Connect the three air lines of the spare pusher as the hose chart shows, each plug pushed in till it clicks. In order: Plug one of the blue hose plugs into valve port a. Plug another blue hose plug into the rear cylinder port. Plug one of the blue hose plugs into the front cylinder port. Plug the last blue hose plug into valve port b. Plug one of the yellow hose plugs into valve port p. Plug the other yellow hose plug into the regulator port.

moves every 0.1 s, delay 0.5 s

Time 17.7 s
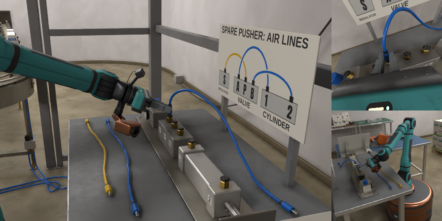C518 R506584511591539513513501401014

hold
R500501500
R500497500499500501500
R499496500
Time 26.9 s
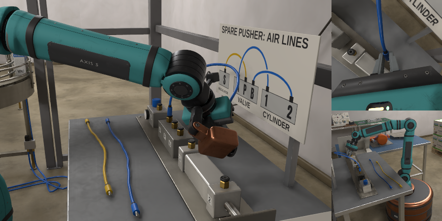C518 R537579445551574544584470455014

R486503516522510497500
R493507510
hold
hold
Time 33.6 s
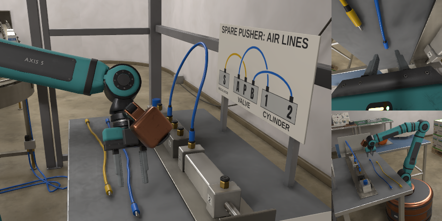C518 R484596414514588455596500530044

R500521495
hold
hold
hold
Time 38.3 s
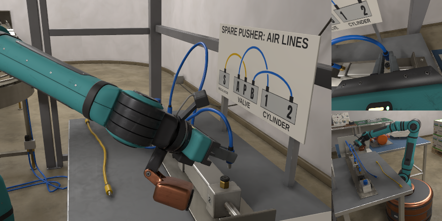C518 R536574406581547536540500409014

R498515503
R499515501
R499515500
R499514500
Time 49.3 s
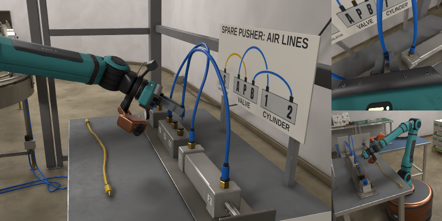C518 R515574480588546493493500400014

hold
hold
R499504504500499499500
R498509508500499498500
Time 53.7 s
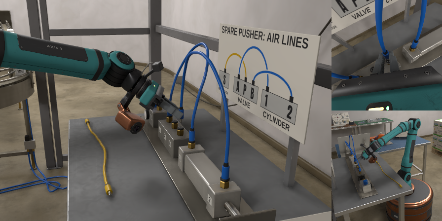C518 R514579482581558494493500400014

R500512500
hold
hold
hold
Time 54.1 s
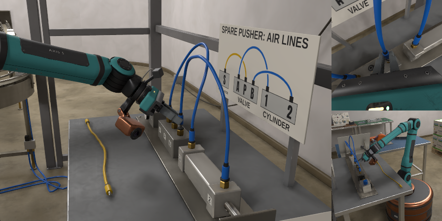C518 R514583483581559494493500400014

R500501500500500501500
R499497500500500500500
R499496500
R499496500500500499500
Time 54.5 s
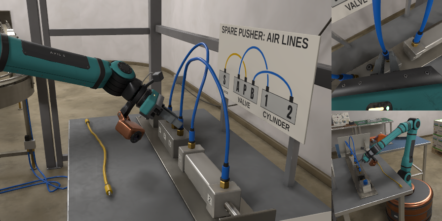C518 R514586483580559494493500400014

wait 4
R499496500500500499517
hold
hold
R499500499
hold
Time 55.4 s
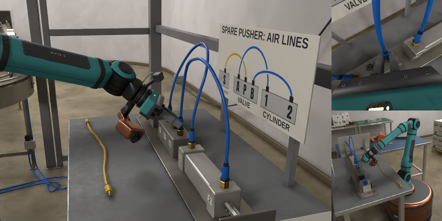C518 R514586483580559494493500400014

hold
hold
R485494500501501500500
R472490499503503499500
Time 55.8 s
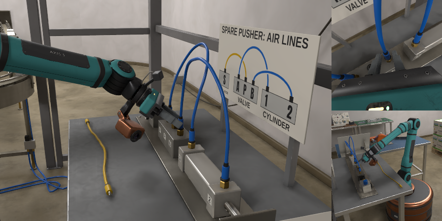C518 R514585483581559494493500400031

R463487496507508498500
R463488491511514497503
R468492484519524495500
R472495478525532493500
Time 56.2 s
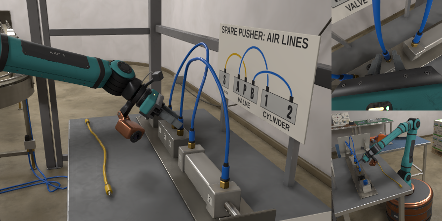C518 R513585482581559494493500400031

R476497473532539489500
R480498469535543486500
R482498468537545483500
R484499468538545480504
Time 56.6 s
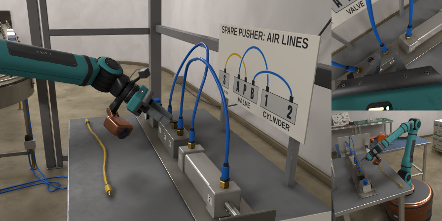C518 R503582481581558490481510402034

R484500468537545479500
R483500469537545477500
R482500469536546477500
R480501469535547477500
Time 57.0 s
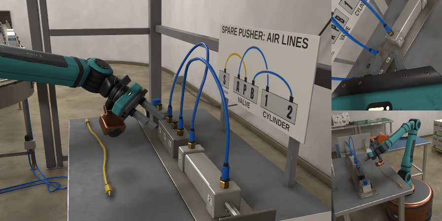C518 R496581472581554475448544427034

R479502470534548478500
R477503470533549478504
R476504472532549478500
R476504473531550478500
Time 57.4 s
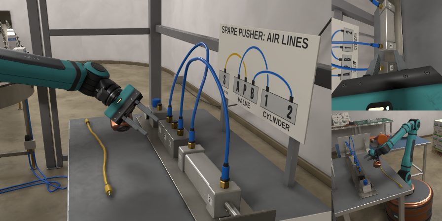C518 R491581462576549458439576480038

R476504474531550478500
R476505475531550477500
R476505477530550477500
R476506478530550477503
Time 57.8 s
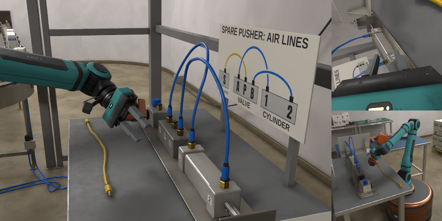C518 R485582453561552441462585536042

R476506479530550477500
R476507479531549477500
R476507480531549476500
R477509481530548477500
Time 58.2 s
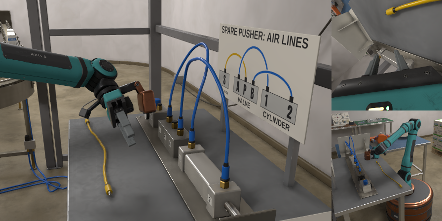C518 R478584445541561432509571570042

R480512484528544479500
R484515486524539482500
R489521490518529486500
R492524493512521490500
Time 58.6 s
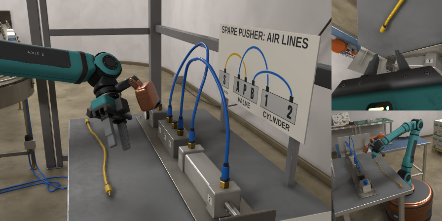C518 R471586439523575438561539570045

R496521496507512494500
hold
hold
R499501500
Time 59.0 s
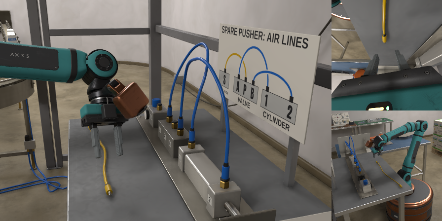C518 R466591434516586452590507542045

hold
hold
hold
R500511497499500500496
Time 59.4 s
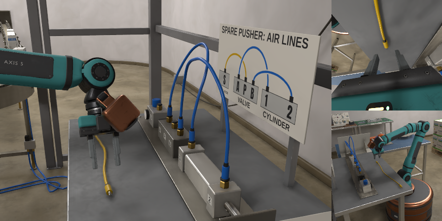C518 R465596433515588456594500533045

R501524494499501500486
R502535491
R503538490
R502531492
R501521495
hold
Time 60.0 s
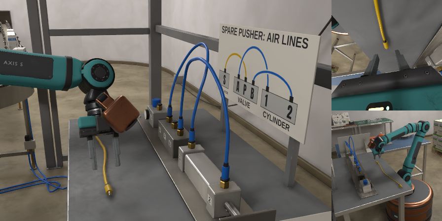C518 R465597433516588455594500533032

R500504500
hold
R500500500500500499468
hold
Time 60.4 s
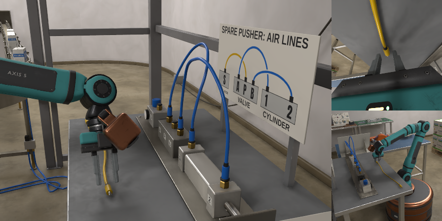C518 R466608430515588455595500532031

hold
hold
hold
hold
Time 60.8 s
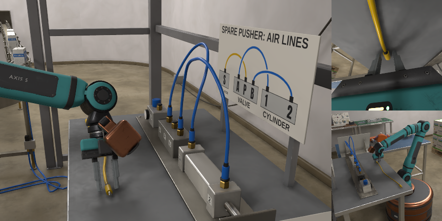C518 R466610430515588455595500532031

R501488504502501500500
R504477508505502499500
R510469519513505497500
R517469530521509496500
R524472541529512494500
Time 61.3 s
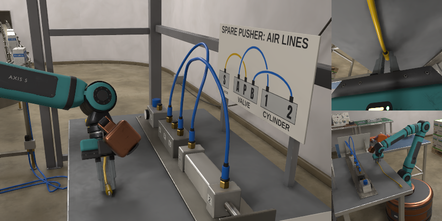C518 R466610430516588455595499532014

R530474549534515493500
R533474553538516493500
R535473555540517493500
R536472555540517493500
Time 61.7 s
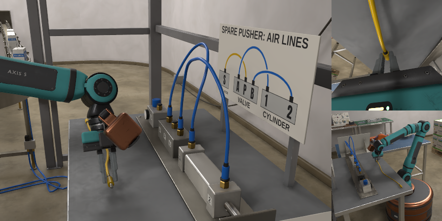C518 R468603434516592463596495528014

R536472555540517493500
R536471555540517492500
R536472555540517492500
R537471555541518492500
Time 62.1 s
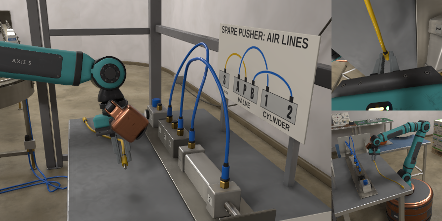C518 R478596449518598495598482508014

R537470554541518493500
R537468553540519493500
R537466552540519494500
R536468549537518495500
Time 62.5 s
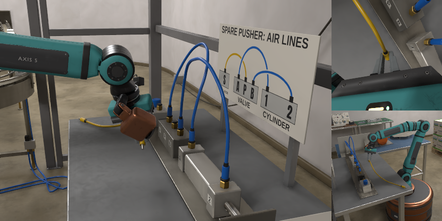C518 R489588466527591530596477482014

R535473545534516497500
R529486536526513498500
R522497527518509499500
R513503516511506499500
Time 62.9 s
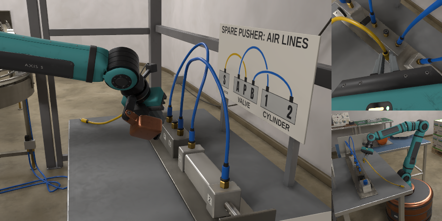C518 R500579482542571557588484456014

R506504509
hold
hold
hold
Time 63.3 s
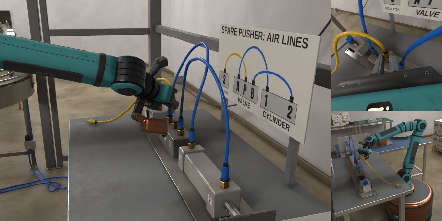C518 R510573494553550569580498440014

hold
hold
R495504501
R491509503
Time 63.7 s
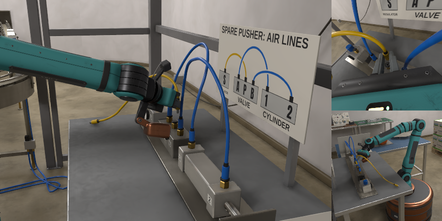C518 R512574497555546570579500438014

R491513503
R493515503
R496515501
R498515500
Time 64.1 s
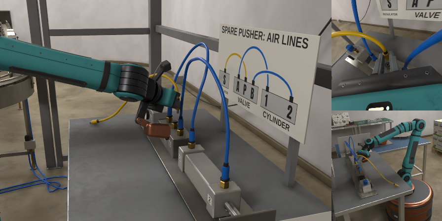C518 R512574497555546570579500438014

R499515500
R499515500499500501500
R500515501
R500516501498500502500
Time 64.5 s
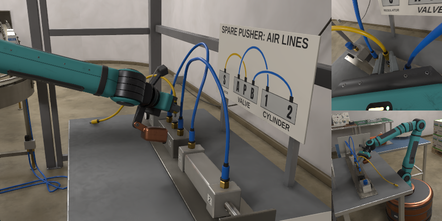C518 R510579497555546570579500438014

R500513501
hold
hold
hold
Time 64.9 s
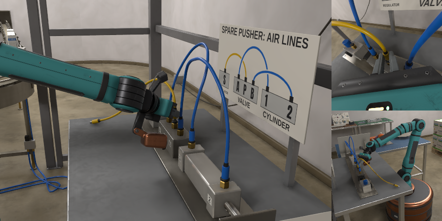C518 R509583497555547570579500438014

hold
hold
hold
R499502500499500501500
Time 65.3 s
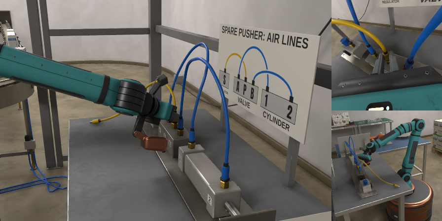C518 R509584497555547570579500438014

R499498500500500500500
R499497500
hold
hold
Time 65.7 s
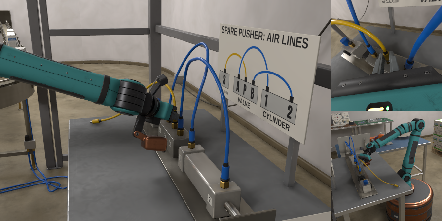C518 R509584497555547570579500438014

R499496500500500499517
hold
hold
hold
hold
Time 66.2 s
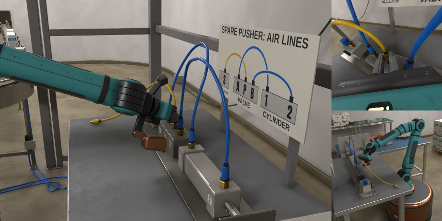C518 R509584497554547569579500438014

hold
R490494490500499499500
R480489482499497498500
R471483480496492494500
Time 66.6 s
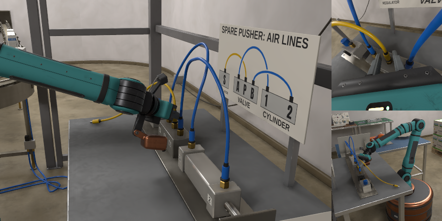C518 R509584497555547569579500438031

R466480486493486488503
R464478498489477480500
R461477509485469473500
R458475518483463467500
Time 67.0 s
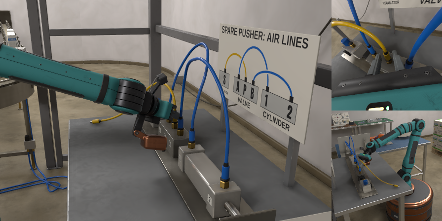C518 R508583496554546570579499439031

R456476524483459462500
R456477527485458459500
R455478528486457458503
R456479527488457457500
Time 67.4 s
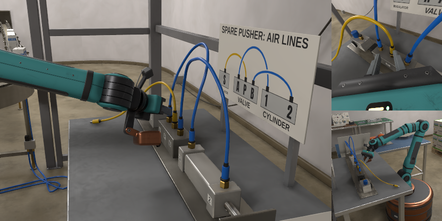C518 R497577493548545575588480456034

R456480527490456456500
R457483526491456456500
R458486525493456456500
R459489525494455457500
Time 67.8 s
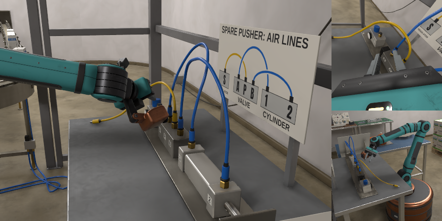C518 R484570501531543585581441500038

R459492525495454458503
R461496526495453459500
R462500526496452460500
R464505527497450462500
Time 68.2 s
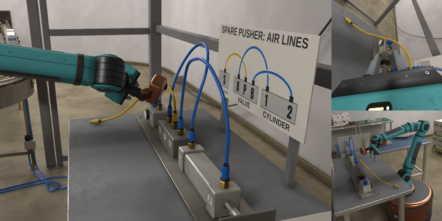C518 R472565508511543590538415536037

R466509529498448464500
R468514531498447467500
R471517532499446468504
R474520532499445470500
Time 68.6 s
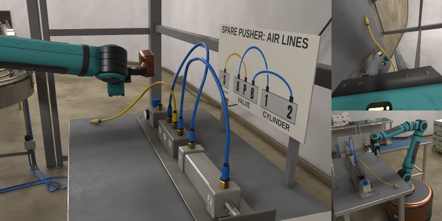C518 R460563516488549587478414546040

R477522532500445470500
R480524531500444471500
R482526530501445471500
R483527529501445471500
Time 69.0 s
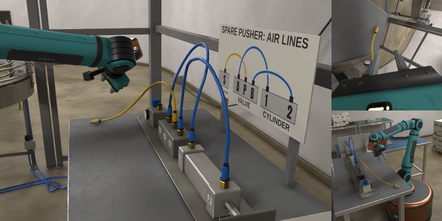C518 R450567525465560572430432522045

R484528528502445470500
R485528527502445470500
R487529527502446470500
R489529526502449472500
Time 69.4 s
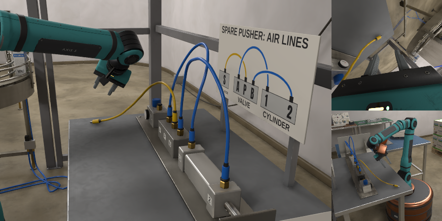C518 R444574534452574547413459475044

R491531525502455475500
R493532520501464481500
R495532515501474486500
R497524508
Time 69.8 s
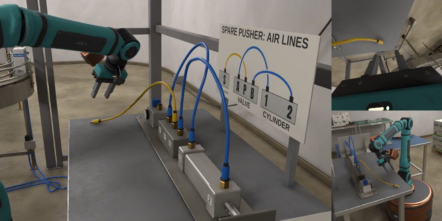C518 R439583543458588521432485428044

R498514503
hold
hold
hold
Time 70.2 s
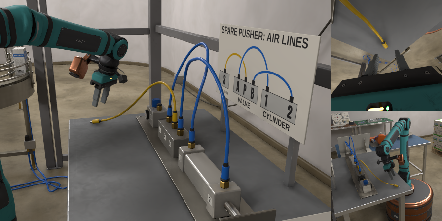C518 R437593550473596508466498406044

hold
R496511500500499499497
R492524501
R489535502500498499490
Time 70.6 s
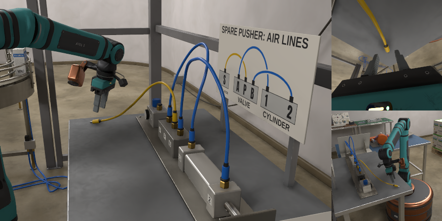C518 R437596550476597507472500404044

R488537503
R491530501
R494520500
hold
hold
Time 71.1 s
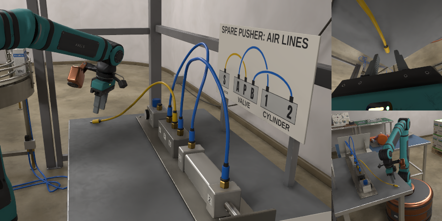C518 R436600551477597506473500404032

hold
R499499500500500500468
hold
hold
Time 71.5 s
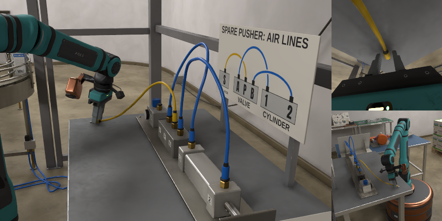C518 R433610551477597506474500403031

hold
hold
hold
R503487498500500497500
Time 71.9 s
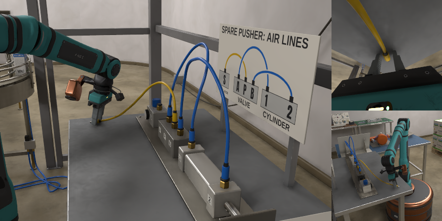C518 R433610552477597506474500403015

R509475497500499494500
R522465495500496485500
R536463492500494477500
R551465490500491468500
R561466489500490461500
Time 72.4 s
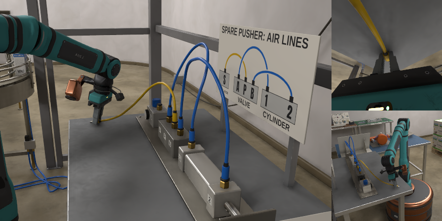C518 R433610552477597506474500403014

R567465489499489457500
R569462489499488455500
R570461489499488455500
R571461489499488455500
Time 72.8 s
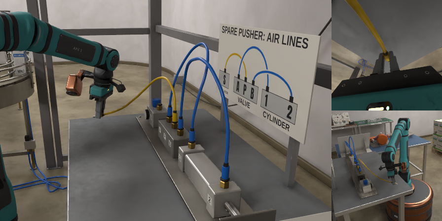C518 R440601550491599506478503403014

R571460488499487455500
R570459489498487455500
R565460490498487458500
R559465491498489463500
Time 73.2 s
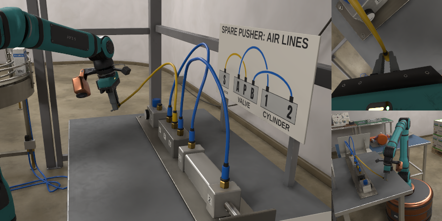C518 R460592547532595506492509401014

R547479494498491471500
R535493496498494480500
R521501498
hold
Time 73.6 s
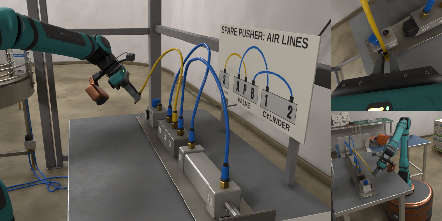C518 R482580544569572512509508401014

hold
hold
hold
hold
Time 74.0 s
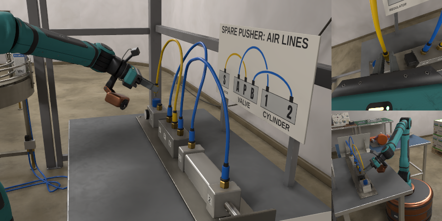C518 R496574542585549518519501402014

hold
R498504503500500499500
R497509506500499498500
R496513507
R497514504
